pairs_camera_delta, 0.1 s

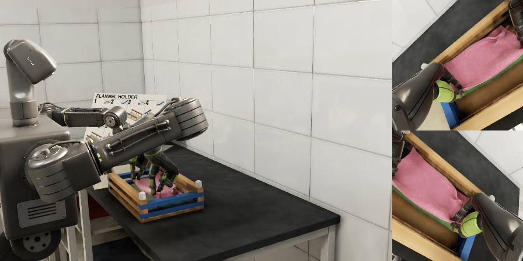R -119 194 1418, -22 96 15, 82 10 56, 0, tips 15 31 125, 17 48 125, 6 45 63, -10 43 56, -22 42 51. L -210 162 1584, -16 99 3, -90 -13 -41, 0, tips 14 -36 126, 16 -53 126, 7 -45 63, -10 -43 56, -22 -42 51. Base. Camera 549, -3 -98 -21

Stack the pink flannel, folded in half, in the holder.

R: position x=-10 y=+9 z=-3 rotation rx=-0.2 ry=-0.2 rz=+1.1 grip=-1 thumb thumb_x=+1 thumb_y=+13 thumb_z=-4 index index_x=+2 index_y=-12 index_z=-5 middle middle_x=+0 middle_y=+0 middle_z=+1 ring ring_x=+0 ring_y=+0 ring_z=+0 little little_x=+1 little_y=-1 little_z=+1 | L: position x=-10 y=+9 z=-3 rotation rx=-0.1 ry=-0.1 rz=+0.5 thumb thumb_x=+2 thumb_y=-18 thumb_z=-6 index index_x=+2 index_y=+15 index_z=-5 middle middle_x=+0 middle_y=+0 middle_z=+0 ring ring_x=+0 ring_y=+0 ring_z=-1 little little_x=+1 little_y=+1 little_z=+0
